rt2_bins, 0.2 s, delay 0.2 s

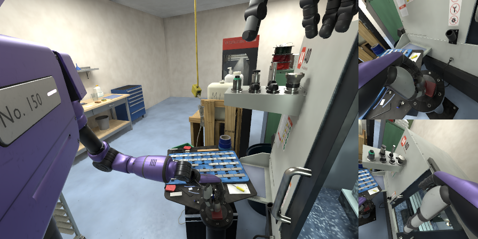R 658 -92 950, 0 0 -100, 100 0 0, 168, tips 26 -19 216, 37 182 218, 7 183 219, -22 184 213, -49 181 180. L 700 234 65, 10 -23 -97, -93 -36 -1, 38, tips 26 -46 217, 41 -111 219, 10 -110 218, -18 -75 98, -39 -73 89. Camera 289 -382 911, 31 88 -37, 93 -36 -7

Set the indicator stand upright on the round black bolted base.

0 128 128 128 128 128 128 0 128 128 128 128 128 128 128 128 128 128 128 128 128 128 128 128 128 127 128 128 128 199 126 143 131 129 120 130 128 122 130 128 128 128 127 128 128
